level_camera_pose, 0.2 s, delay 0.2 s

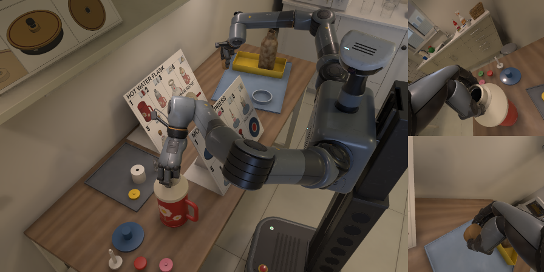R 109 859 1369, 0 100 0, -18 0 98, 32, tips 17 21 123, 26 69 125, 6 68 124, -14 43 56. L -110 816 637, 0 100 0, 23 0 97, 42, tips 17 -18 123, 26 -76 124, 6 -77 124, -13 -41 64. Base. Camera 1055, 0 71 71, 100 0 0
R527715592500600500482500598032t500500500i500500500m500500500r500500500 L472704409500600500523500597042t500500500i500500500m500500500r500500500 B500500500

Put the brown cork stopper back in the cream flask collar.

R527715592500600500482500598016t503520495i499489497m500493497r500500501 L472706409500600500587500549027t504463488i498520496m500520494r500500495
